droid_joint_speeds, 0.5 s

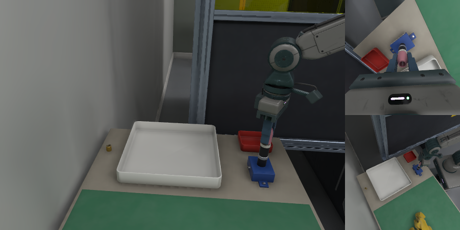R joints 2 2 2 119 0 59 -167, 432 -1 124, 0 0 -100, 23 97 0, 24. Torso joints 424. Camera 438 699 523, 32 -83 -46, -93 -37 2

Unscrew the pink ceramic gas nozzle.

[0.00, 0.00, 0.00, 0.00, 0.00, 0.00, 0.00, 0.64, 0.000]
